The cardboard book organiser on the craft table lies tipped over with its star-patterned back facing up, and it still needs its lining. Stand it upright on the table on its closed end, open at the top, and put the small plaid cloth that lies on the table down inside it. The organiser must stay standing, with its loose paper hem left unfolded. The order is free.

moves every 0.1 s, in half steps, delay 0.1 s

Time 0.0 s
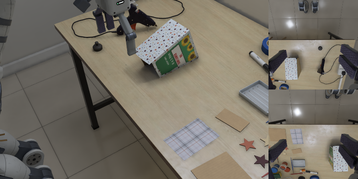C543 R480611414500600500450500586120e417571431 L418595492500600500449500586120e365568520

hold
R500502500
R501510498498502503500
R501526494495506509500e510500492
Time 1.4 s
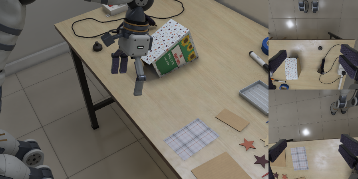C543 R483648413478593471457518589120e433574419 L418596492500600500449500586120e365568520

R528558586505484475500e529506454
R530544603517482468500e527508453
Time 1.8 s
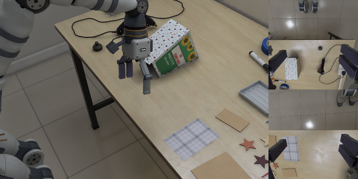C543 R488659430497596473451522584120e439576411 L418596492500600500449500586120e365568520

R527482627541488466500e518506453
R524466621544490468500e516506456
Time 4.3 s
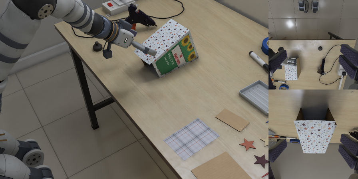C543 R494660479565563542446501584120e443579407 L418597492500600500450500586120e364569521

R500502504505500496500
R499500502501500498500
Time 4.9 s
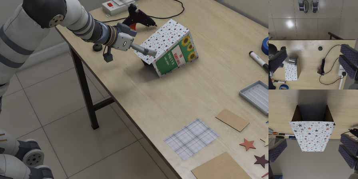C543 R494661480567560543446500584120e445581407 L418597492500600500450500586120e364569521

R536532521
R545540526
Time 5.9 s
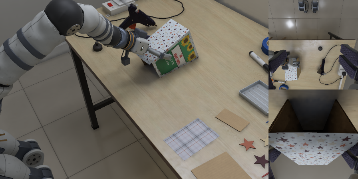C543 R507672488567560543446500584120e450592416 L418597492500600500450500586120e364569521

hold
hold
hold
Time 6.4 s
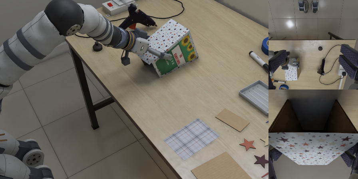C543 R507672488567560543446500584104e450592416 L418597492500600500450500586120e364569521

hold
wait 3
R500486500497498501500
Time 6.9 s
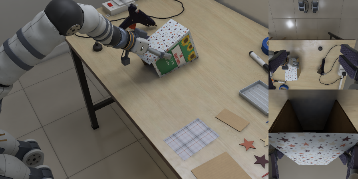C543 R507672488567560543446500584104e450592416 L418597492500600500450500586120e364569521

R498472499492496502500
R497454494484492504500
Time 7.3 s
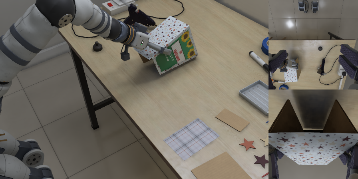C543 R506664486562567540440508579104e443583419 L418597492500600500450500586120e364569521

R490456482472488504500e432452541
R491460483473488503500e474474496
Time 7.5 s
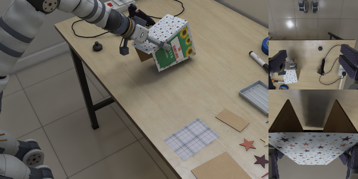C543 R505660485561570537437513577104e435578423 L418597492500600500450500586120e364569521

R488466481468484507500e517492452
R485468477464482509500e535504437
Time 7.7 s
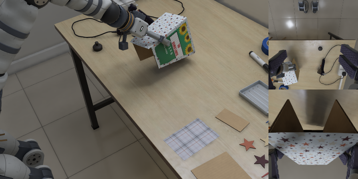C543 R504656483557576531432522570104e436577420 L418597492500600500450500586120e364569521

R485468477463480511500
R485470477464482509500
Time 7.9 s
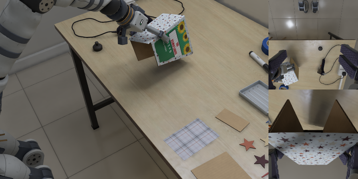C543 R503654481554580527428526565104e439578414 L418597492500600500450500586120e364569521

R487470479464482509500
R487474479464482509500
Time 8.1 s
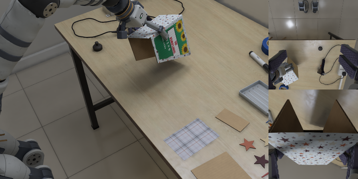C543 R501650478549585519423533554104e440578413 L418597492500600500450500586120e364569521

R486476480463482508500
R484478479463482508500
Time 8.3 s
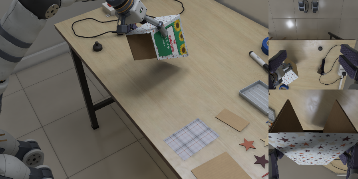C543 R500648476546588511419537545104e441579413 L418597492500600500450500586120e364569521

R484480479463482508500
R485484477464482509500
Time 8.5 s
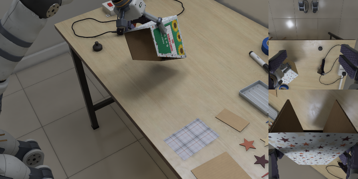C543 R499646475544590505416539538104e440579415 L418597492500600500450500586120e364569521

R488488477463482508500
R487490479463482508500
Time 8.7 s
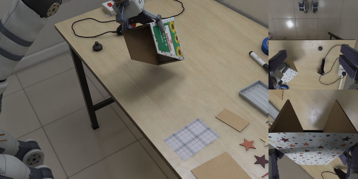C543 R497645472541591497413540527104e440579417 L418597492500600500450500586120e364569521

R487494479463482508500
R487496479463482508500
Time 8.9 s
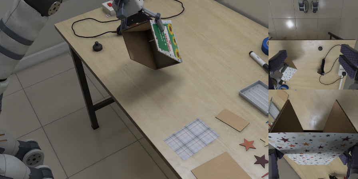C543 R496644470539591486410540514104e440580420 L418597492500600500450500586120e364569521

R488500477463482508500
R487500479464484506500
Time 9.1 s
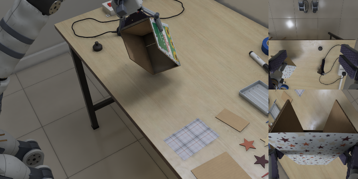C543 R495644468538590479408540506104e439581423 L418597492500600500450500586120e364569521

R487500479464484506500
R487502479463482508500
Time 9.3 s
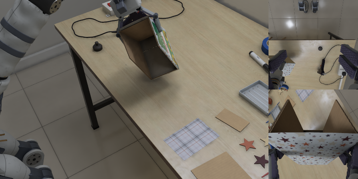C543 R494644466537588470408538496104e438582426 L418597492500600500450500586120e364569521

R487502479463482508500
R487502479465482508500
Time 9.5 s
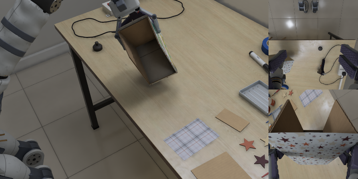C543 R492644463537584460407533483104e438584428 L418597492500600500450500586120e364569521

R487502479465482508500
R487502479463482508500e495512520
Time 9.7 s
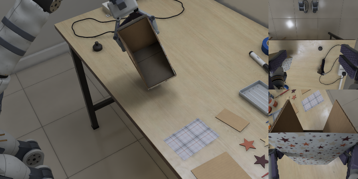C543 R491644462538581455408529476104e437584430 L418597492500600500450500586120e364569521

R487502479463482508500e498514520
R489502480464482509500
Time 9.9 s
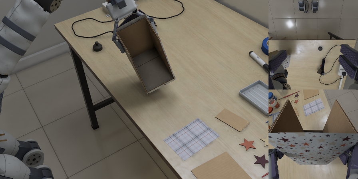C543 R490644459539574446409522464104e437585432 L418597492500600500449500586120e364569521

R487502479464482509500
R487500479464482506500
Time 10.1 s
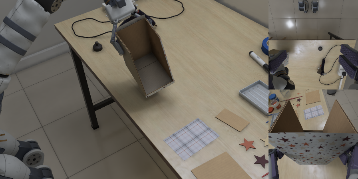C543 R489645457540570441411516458104e436586434 L418597492500600500450500586120e364569521

R486502480464484506500
R490502482468486507500
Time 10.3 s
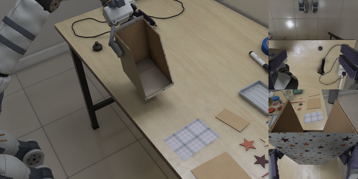C543 R488645455543563435413509451104e435587435 L418597492500600500450500586120e364569521

R492502486475488506500
R496500491485492503500
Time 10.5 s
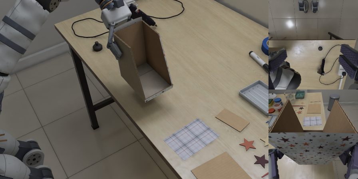C543 R487645454544558431415502447104e434587437 L418597492500600500450500586120e364569521

hold
hold
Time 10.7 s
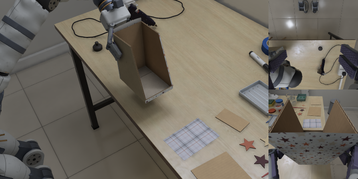C543 R487645453545556430416500446104e434587437 L418597492500600500450500586120e364569521

hold
R498518499
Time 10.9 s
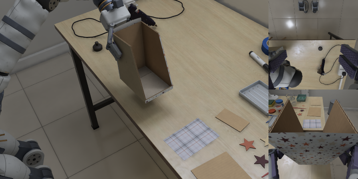C543 R487645453545556430416500446104e434587437 L418597492500600500450500586120e364569521

R498540499
R500566500
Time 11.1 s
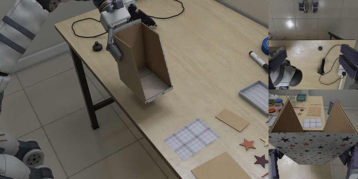C543 R487650453545556430416500446104e434589438 L418597492500600500450500586120e364569521

R502578501
R499572502e518538513
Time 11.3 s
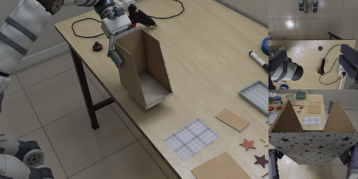C543 R487656453545556430416500446104e436592439 L418597492500600500450500586120e364569521

R499554502
R500532500
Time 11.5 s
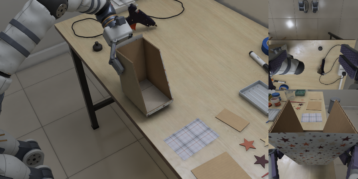C543 R487663453545556430416500446104e437595440 L418597492500600500450500586120e364569521

R500520500
R500508500
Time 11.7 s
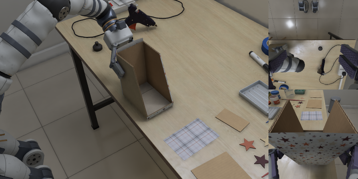C543 R487664453545556430416500446104e438597441 L418597492500600500450500586120e364569521

hold
hold
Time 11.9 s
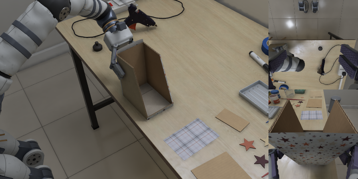C543 R487664453545556430416500446104e438597441 L418597492500600500450500586120e364569521

R500500500499500502516
hold
R500500500500500500500
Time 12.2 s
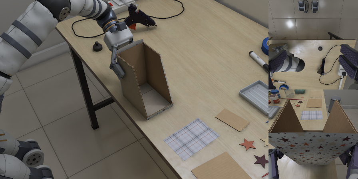C543 R487664453545556430416500446104e438597441 L418597492500600500450500586120e364569521

hold
hold
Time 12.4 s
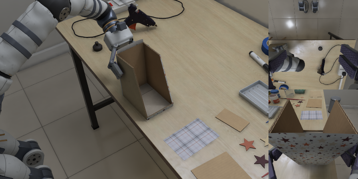C543 R487664453545556430416500446120e438597441 L418597492500600500450500586120e364569521

hold
R497496505
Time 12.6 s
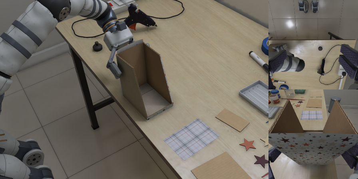C543 R487664453545556430416500446120e438597441 L418597492500600500450500586120e364569521

R490490513
R481478528
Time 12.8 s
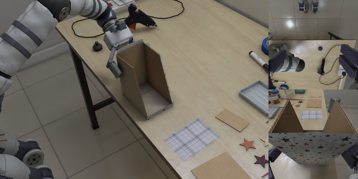C543 R486663454545556430416500446120e437597441 L418597492500600500450500586120e364569521

R472464544
R474446545
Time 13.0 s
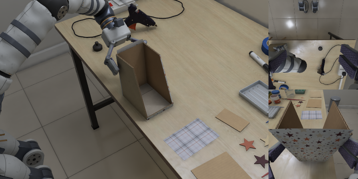C543 R483660458545556430416500446120e435596443 L418597492500600500450500586120e364569521

R481430533502500501500
R493414512505500503500
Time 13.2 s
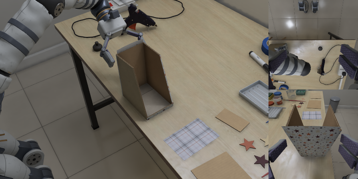C543 R481654462545556431416500446120e432594444 L418597492500600500450500586120e364569521

R504400493507500504500e493450468
R514392480507500504500
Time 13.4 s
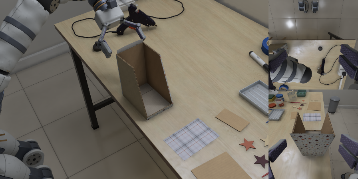C543 R481642461544559433416500445120e431589442 L418597492500600500450500586120e364569521

R520394474509500505500
R528416461513500510500
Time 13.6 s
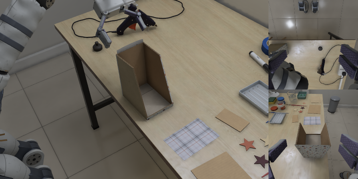C543 R483634460543562434416500445120e431584437 L418597492500600500449500586120e364569521

R540448440520500514500
R553476422527500518500
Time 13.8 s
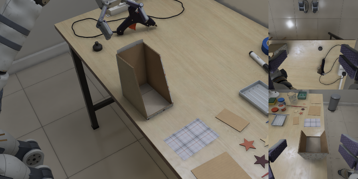C543 R488627453539569440416500445120e432580431 L418597492500600500450500586120e364569521

R561492413531500518500e543476391
R563500409533500519500
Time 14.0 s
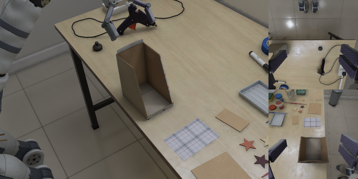C543 R492627446535576445416500445120e436577421 L418597492500600500450500586120e364569521

R564502408533500522500
R561504408533498522500
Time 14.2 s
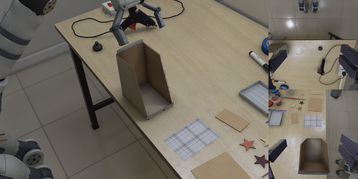C543 R499627437530584454417499445120e441577410 L418597492500600500450500586120e364569521

R560508410532498521500
R555526419529500517487
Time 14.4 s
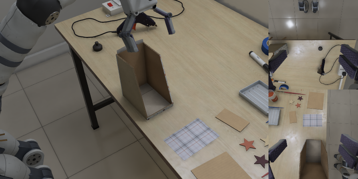C543 R505627428523591465417499444120e444579401 L418597492500600500450500586120e364569521

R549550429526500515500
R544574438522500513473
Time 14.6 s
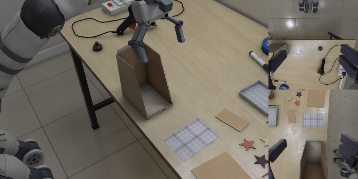C543 R510632421517595473417499444120e447582394 L418597492500600500450500586120e364569521

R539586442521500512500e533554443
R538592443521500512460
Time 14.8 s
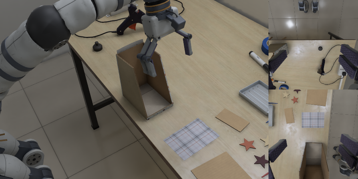C543 R514640416513597480417499444120e451587389 L418597492500600500449500586120e364569521

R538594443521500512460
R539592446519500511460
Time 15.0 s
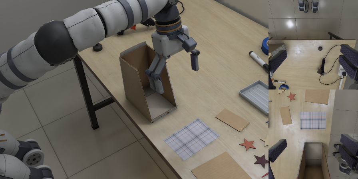C543 R518649410508599487417500444118e454594385 L418597492500600500450500586120e364569521

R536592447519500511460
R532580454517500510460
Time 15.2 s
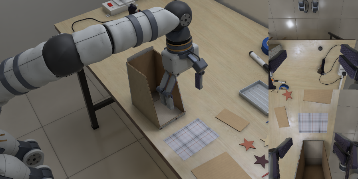C543 R522661403502600495417499444080e457600383 L418597492500600500450500586120e364569521

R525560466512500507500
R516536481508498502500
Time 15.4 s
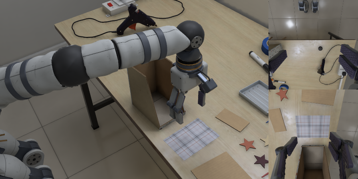C543 R524665401500600499417499444063e459606383 L418597492500600500450500586120e364569521

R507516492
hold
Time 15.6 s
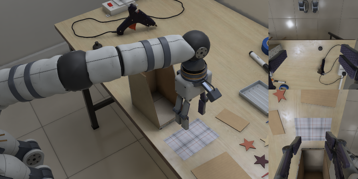C543 R525667400500600500418500443060e459608383 L418597492500600500450500586120e364569521

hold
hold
